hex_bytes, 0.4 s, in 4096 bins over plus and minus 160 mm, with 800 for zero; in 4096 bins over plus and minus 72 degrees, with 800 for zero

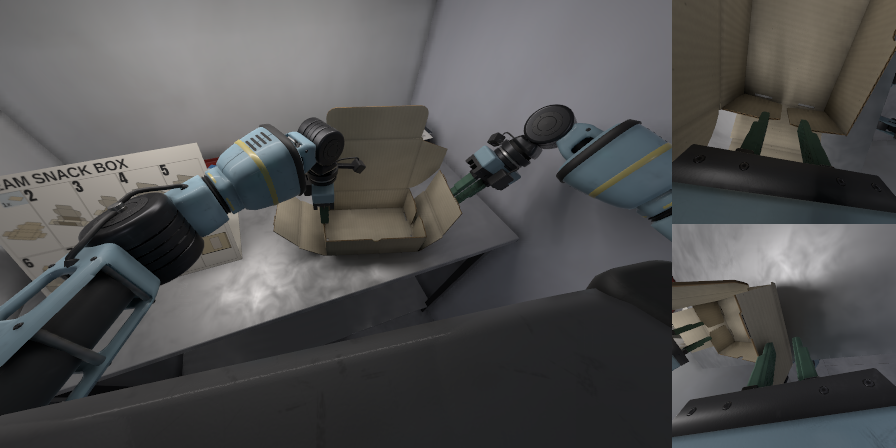R 305 410 402, -51 86 -2, 86 51 5, 25. L -30 455 386, 0 100 1, 6 1 -100, 41. Base. Head -11 53. Camera 544, 0 80 60, 100 0 0

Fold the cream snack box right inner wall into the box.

80862AA1E96A7FF8018DE8008008008008008009D4800800800800800
